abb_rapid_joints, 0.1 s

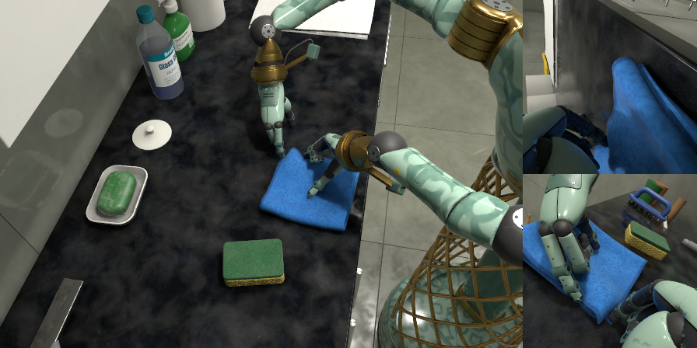R joints 108 90 57 87 -51 -63 -55, 326 -349 13, -19 17 -97, 74 67 -3, 44, tips 12 1 104, 12 78 105, 5 37 62. L joints 80 -22 79 68 -115 -34 -33, 336 -258 17, 59 -26 -76, 50 86 9, 56, tips 12 11 103, 13 -80 105, 6 -37 63. Torso joints 707. Camera 641 166 724, -26 -53 -81, -85 53 -7
T_ROB_R: MoveAbsJ [108.0,90.0,57.1,87.0,-50.9,-62.7,-54.5], vmax, fine, tool0;
T_ROB_R: g_MoveTo 44.2;
T_ROB_R: Set_thumb [12.3,0.6,104.5];
T_ROB_R: Set_index [12.4,78.1,105.2];
T_ROB_R: Set_middle [5.3,36.6,62.3];
T_ROB_L: MoveAbsJ [80.3,-22.3,79.4,67.7,-115.2,-34.1,-33.1], vmax, fine, tool0;
T_ROB_L: g_MoveTo 56.2;
T_ROB_L: Set_thumb [12.5,10.6,103.0];
T_ROB_L: Set_index [12.9,-79.9,105.5];
T_ROB_L: Set_middle [5.5,-36.6,62.7];
Set_torso [707.4];

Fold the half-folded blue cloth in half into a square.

T_ROB_R: MoveAbsJ [107.9,90.5,57.1,86.7,-51.0,-63.2,-55.0], vmax, fine, tool0;
T_ROB_R: g_MoveTo 43.6;
T_ROB_R: Set_thumb [12.2,-0.1,104.8];
T_ROB_R: Set_index [12.2,77.8,105.3];
T_ROB_R: Set_middle [5.3,36.6,62.8];
T_ROB_L: MoveAbsJ [80.3,-22.8,79.0,66.7,-114.6,-34.5,-33.8], vmax, fine, tool0;
T_ROB_L: g_MoveTo 53.8;
T_ROB_L: Set_thumb [12.4,10.6,102.9];
T_ROB_L: Set_index [15.8,-74.7,106.8];
T_ROB_L: Set_middle [5.5,-36.6,62.8];
